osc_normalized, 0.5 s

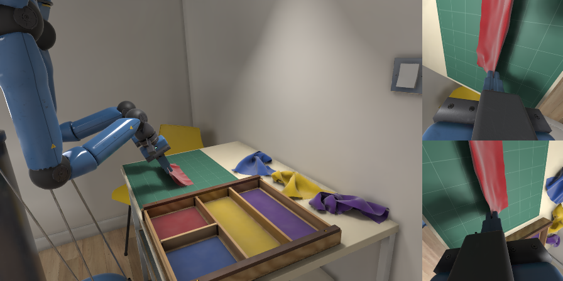R 426 -44 868, 39 0 -92, 92 -1 39, 2. L 423 150 870, 40 0 -92, -92 1 -40, 2. Base. Camera 195 -1021 1286, 37 88 -31, 91 -41 -7

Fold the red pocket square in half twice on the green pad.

[-0.226, 0.005, -0.191, -0.006, -0.259, -0.003, 0.93, -0.216, 0.001, -0.188, 0.003, -0.254, 0.002, 0.94, 0.000, 0.000, 0.000]
